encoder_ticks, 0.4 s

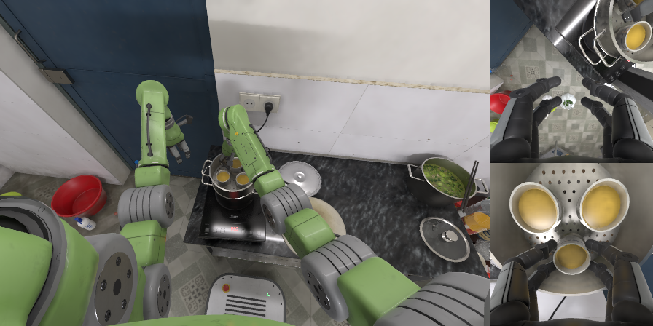R joints -32 33 23 45 137 124 82, 555 102 983, 1 1 -100, 4 100 1, 42, tips 19 -29 146, 18 29 146, -18 29 146, -18 -29 146. L joints 15 -1 75 36 64 -150 93, 523 307 1061, -5 -6 -100, -69 -72 8, 31, tips 18 24 147, 18 -24 147, -18 -23 146, -18 24 147. Torso joints 837. Base. Camera 105 11 1672, 55 7 -83, 12 -99 0
1681,2419,2309,2557,3605,3458,2977,42,19,-29,146,18,29,146,-18,29,146,-18,-29,146,2222,2038,2897,2461,2780,345,3110,31,18,24,147,18,-24,147,-18,-23,146,-18,24,147,837,0,0,2048

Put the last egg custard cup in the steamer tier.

1681,2417,2321,2558,3594,3476,2966,42,19,-28,146,18,28,146,-18,30,146,-18,-28,146,2222,2038,2897,2461,2780,345,3110,31,18,23,147,18,-24,147,-18,-24,147,-18,25,146,837,0,0,2048
